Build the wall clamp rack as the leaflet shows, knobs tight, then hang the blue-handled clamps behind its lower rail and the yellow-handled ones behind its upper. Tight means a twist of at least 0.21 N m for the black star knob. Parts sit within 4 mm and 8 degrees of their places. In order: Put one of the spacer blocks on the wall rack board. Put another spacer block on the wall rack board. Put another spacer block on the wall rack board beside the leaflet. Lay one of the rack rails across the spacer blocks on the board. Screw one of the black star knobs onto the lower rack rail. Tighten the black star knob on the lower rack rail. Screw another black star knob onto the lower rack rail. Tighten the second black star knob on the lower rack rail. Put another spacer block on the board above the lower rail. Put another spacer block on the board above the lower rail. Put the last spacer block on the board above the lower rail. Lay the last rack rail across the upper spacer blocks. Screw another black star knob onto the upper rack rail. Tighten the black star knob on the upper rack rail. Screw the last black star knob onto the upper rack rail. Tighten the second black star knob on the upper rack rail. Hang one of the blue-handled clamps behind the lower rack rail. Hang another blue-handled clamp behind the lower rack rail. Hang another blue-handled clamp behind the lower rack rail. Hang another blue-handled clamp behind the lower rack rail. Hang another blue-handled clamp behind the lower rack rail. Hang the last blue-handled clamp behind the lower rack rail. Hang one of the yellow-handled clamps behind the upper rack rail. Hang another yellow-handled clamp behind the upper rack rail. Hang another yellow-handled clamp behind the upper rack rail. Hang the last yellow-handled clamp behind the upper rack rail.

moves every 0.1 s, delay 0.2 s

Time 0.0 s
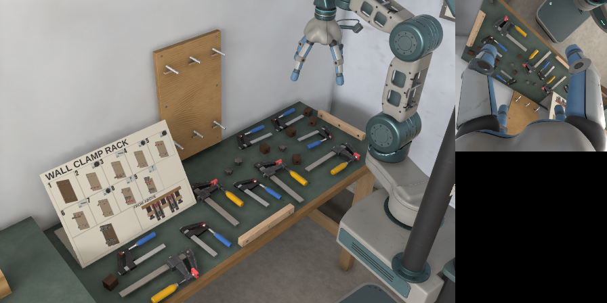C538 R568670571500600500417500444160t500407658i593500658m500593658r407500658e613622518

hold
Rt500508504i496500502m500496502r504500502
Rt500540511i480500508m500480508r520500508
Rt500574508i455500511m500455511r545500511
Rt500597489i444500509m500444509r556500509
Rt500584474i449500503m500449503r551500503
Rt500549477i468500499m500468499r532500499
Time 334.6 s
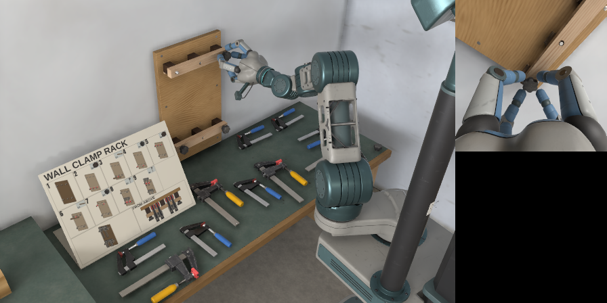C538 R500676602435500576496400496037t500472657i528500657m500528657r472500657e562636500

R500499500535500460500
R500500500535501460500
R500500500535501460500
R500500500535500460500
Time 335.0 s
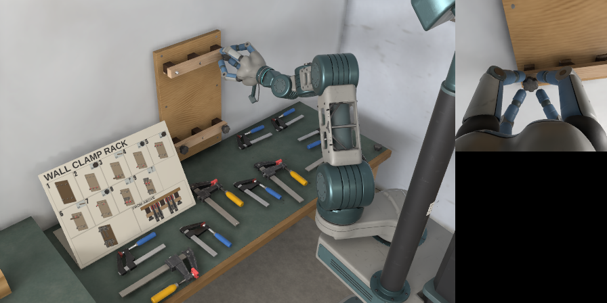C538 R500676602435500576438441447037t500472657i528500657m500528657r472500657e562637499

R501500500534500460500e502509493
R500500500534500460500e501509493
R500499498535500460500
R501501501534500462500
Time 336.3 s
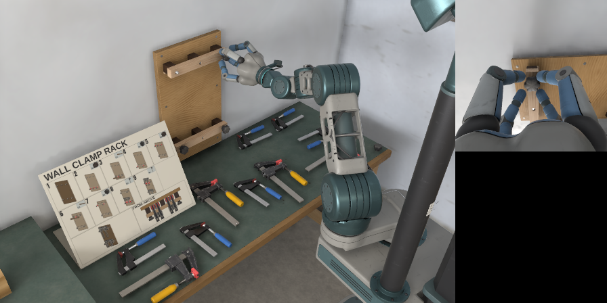C538 R500676602435500576444567452036t500472657i527500657m500527657r472500657e563642496

R500500500t500504500i500500499m500496500r504500500
Rt500504500i501500499m500496500r504500500
Rt500504500m500499500r504500500
Rt500499500m500501500r504500500
Rr504500500
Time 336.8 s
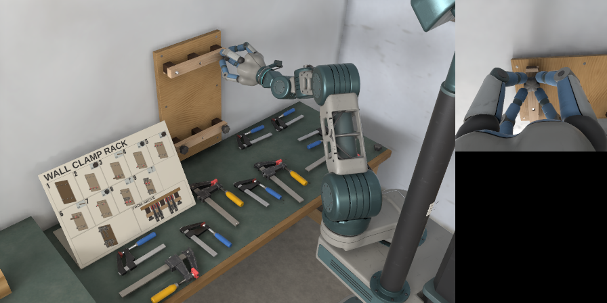C538 R500676602435500576444567452027t500478658i526500657m500524658r479500657e563642496

Rt500503499i497500499m500495498r502500499
R500500501t500508498i491500497m500489496r508500496
Rt500508497i490500496m500488495r509500495
R500500501t500508497i489500496m500487495r511500495
Rt500508496i488500495m500487494
Rr511500495
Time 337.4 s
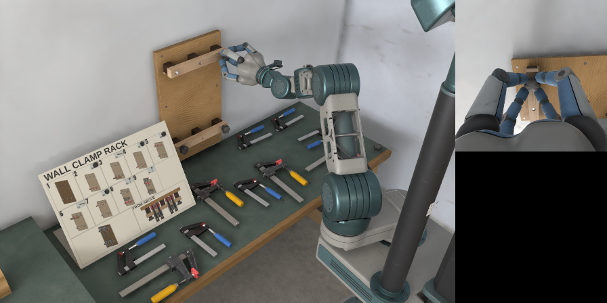C538 R500676602435500576444567452025t500479657i525500657m500523657r481500657e563642496

hold
hold
R500500501
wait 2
Rt500509496i487500494m500485493r512500494
R500500501499500502500t500510495i485500493m500483492r514500493
R500500501493500508500t500511495i483500492m500482491r516500492
R500500501486500516500t500510495i485500493m500483492r514500493
R499500501477500525500t500508496i487500494m500485493r512500494
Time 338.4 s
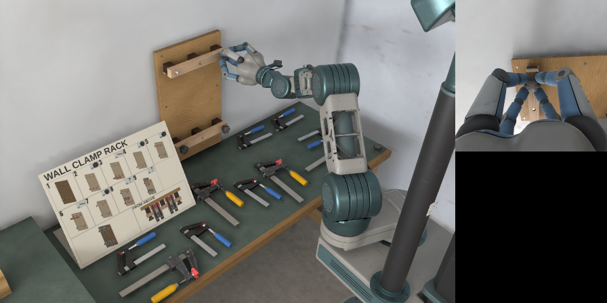C538 R500676602435500576442565451024t500479657i524500656m500522657r481500656e563642496

R500501501471500533500t500510495i486500493m500483492r513500493
R499501500468500537500t500511495i484500492m499482491r515500492
R499501500467500537500
R499501500467500537500i484500493m499482491
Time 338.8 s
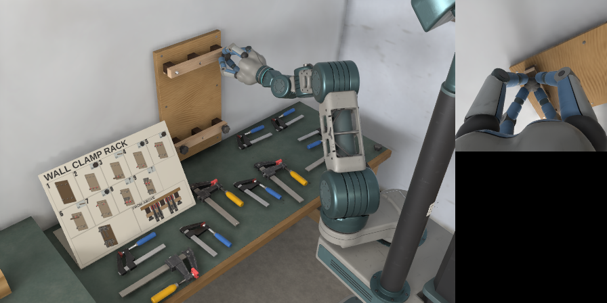C538 R500676602435500576424508435024t500479656i524500656m500522657r481500656e562640497

R499501500467500537500m499482491
R498501500468500537500
R498500499468499537500
R498500499467499537500
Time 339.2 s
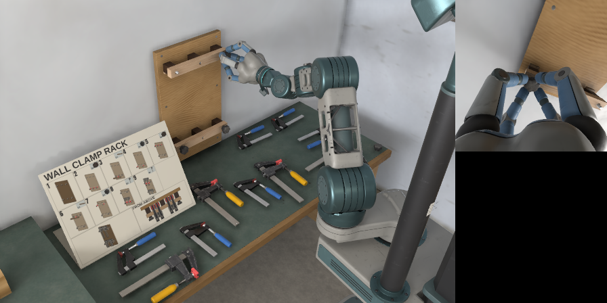C538 R501676602436500577435447446024t500479656i524500656m500522657r481500656e562638499

R497500499467499537500
R497500499468500537500
R497499499468500538500
R497499498468499538500
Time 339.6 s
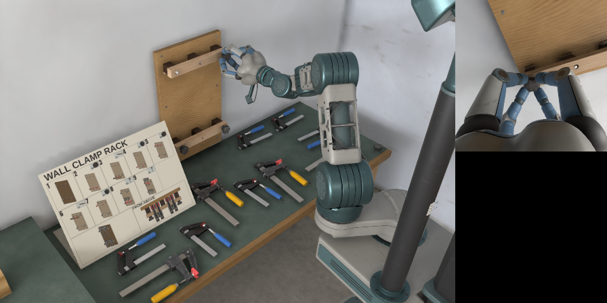C538 R501677603436500576479404483024t500479657i524500656m500522657r481500656e562636501

R497498499468499537500
R497498499468499537500
R497497499468499538500m499482491
R497497499468499538500m499482491
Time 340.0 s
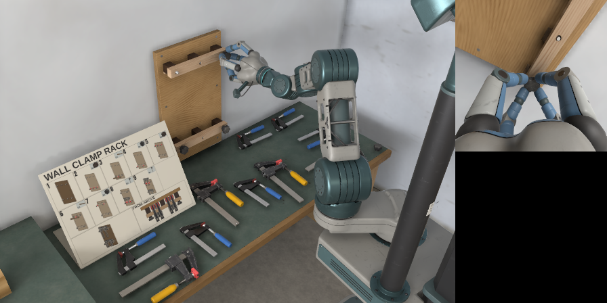C538 R501677603436501576539415534024t500479656i524500656m500522657r481500656e562634502

R498497499468500538500m499482491
R498497499468500537500m498482491
R498496499468500537500m498482491
R498496499469500538500m498482491
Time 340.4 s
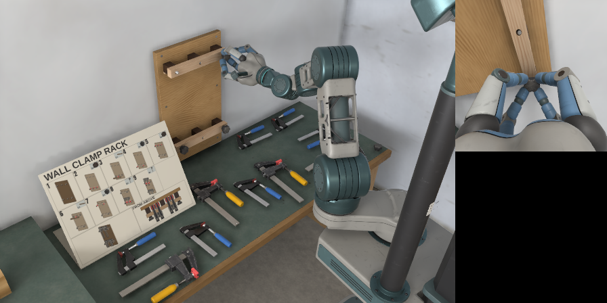C538 R500677602435501576573472562024t500479656i524500656m500522657r481500656e562633503

R498496500469500538500m498482491
R499496500468500538500m498482491
R499496500468500538500m498482491
R499497500469500538500m498482491
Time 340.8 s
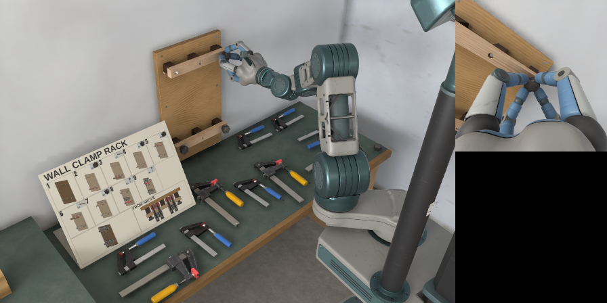C538 R500677602435501576572535561024t500479656i524500656m500522657r481500656e563632504

R500497500470500536500m498482491
R500497500475500530500i485501493m498482491
R500497501482500522500i485501493m498482491
R500498501490500512500i485501493m497481491
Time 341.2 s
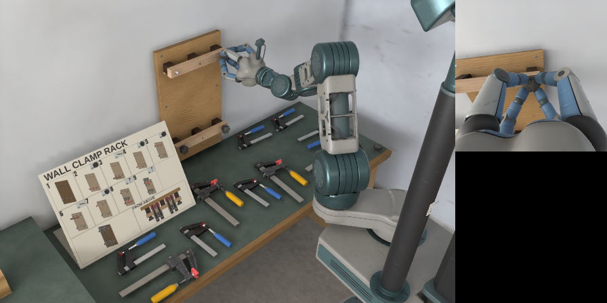C538 R500677602435500576538587532024t500479656i524500656m500522657r481500656e563632505

Ri485501493m497481491r515501493
Ri485501493m497481491r515501493
Ri485501493m497481491r515501493
Rt500508496i489501495m498486493r512501494
